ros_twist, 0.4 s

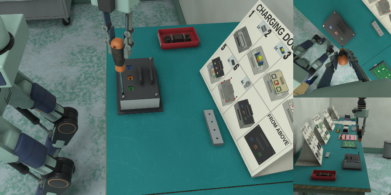R 416 -117 239, 0 0 -100, 88 -47 0, 31. Base. Camera 435 -707 687, 6 67 -74, 100 -8 0

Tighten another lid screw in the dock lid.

twist: {linear: {x: -0.010, y: -0.006, z: -0.003}, angular: {x: -0.01, y: 0.00, z: 2.17}}
gripper: {position: 0.000}
cmd_vel: {linear: {x: 0.000, y: 0.000}, angular: {z: 0.000}}
